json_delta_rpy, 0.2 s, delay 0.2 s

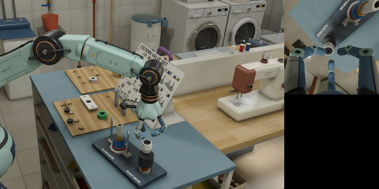R 526 -376 180, 0 0 -100, 86 50 0, 34, tips 0 -25 132, 22 12 132, -21 12 132. Base. Camera 50 -1270 902, 39 78 -48, 91 -41 6

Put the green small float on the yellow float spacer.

{"arm": {"position": {"x": -2.3, "y": 41.6, "z": -1.9}, "rotation": {"roll": 0.1, "pitch": -0.1, "yaw": -1.4}, "grip": 0.28, "thumb": {"thumb_x": 0.0, "thumb_y": -1.0, "thumb_z": -0.1}, "index": {"index_x": 1.4, "index_y": 0.4, "index_z": 0.0}, "middle": {"middle_x": -1.2, "middle_y": 0.0, "middle_z": 0.3}}}
